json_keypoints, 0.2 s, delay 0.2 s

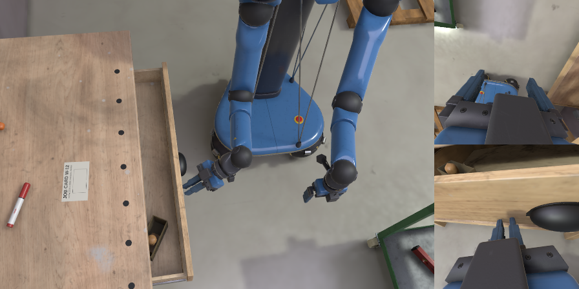R 540 -489 15, 22 -82 -53, -97 -25 0, 15. L 636 -46 56, 0 0 -100, 0 -100 0, 94. Camera 1008 -570 1399, -41 14 -90, 15 99 8
{"right": {"points": [514.2, -390.7, 79.0, 557.0, -484.4, 15.1, 523.5, -493.2, 15.0]}, "left": {"points": [635.5, -45.4, 175.9, 635.5, -102.5, 56.0, 635.6, 11.5, 55.9]}}

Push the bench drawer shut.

{"right": {"points": [513.9, -479.8, 78.4, 556.6, -573.8, 14.9, 523.4, -582.6, 14.8]}, "left": {"points": [635.9, -45.9, 175.6, 635.9, -102.9, 55.6, 635.9, 11.1, 55.6]}}
